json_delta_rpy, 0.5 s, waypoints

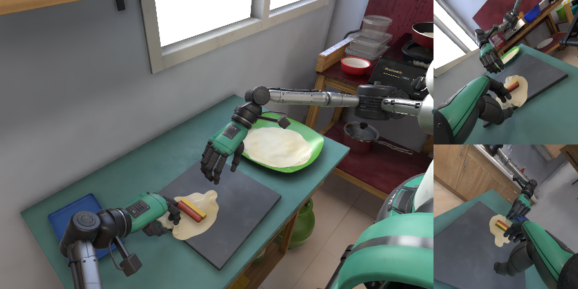R 487 9 67, 0 20 -98, 0 98 20, 62, tips 15 8 124, 21 85 125, 4 85 126, -12 86 122, -27 88 109. L 492 205 40, 1 -35 -93, -3 93 -35, 16, tips 15 -31 124, 24 -62 125, 7 -62 125, -10 -40 66, -21 -39 60. Base. Camera 150 411 611, 51 -57 -65, -74 -67 0

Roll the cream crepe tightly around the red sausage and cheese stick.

{"right": {"position": {"x": 0.1, "y": 0.2, "z": -0.1}, "thumb": {"thumb_x": 0.3, "thumb_y": 0.0, "thumb_z": 0.0}, "index": {"index_x": 0.0, "index_y": 0.2, "index_z": 0.0}, "middle": {"middle_x": 0.0, "middle_y": 0.2, "middle_z": 0.0}, "ring": {"ring_x": 0.0, "ring_y": 0.2, "ring_z": 0.0}, "little": {"little_x": -0.1, "little_y": -0.8, "little_z": 0.0}}, "left": {"position": {"x": -0.3, "y": -0.8, "z": -18.9}, "rotation": {"roll": 3.3, "pitch": 0.1, "yaw": 0.0}, "grip": 0.22, "thumb": {"thumb_x": 0.0, "thumb_y": 3.4, "thumb_z": 0.0}, "index": {"index_x": 0.0, "index_y": -1.5, "index_z": 0.0}, "middle": {"middle_x": 0.0, "middle_y": -1.7, "middle_z": 0.0}, "ring": {"ring_x": 0.0, "ring_y": 0.0, "ring_z": 0.1}, "little": {"little_x": 0.2, "little_y": -0.2, "little_z": 0.1}}, "base": {"forward": 0.1, "left": 0.0, "turn_left": 0.0}}
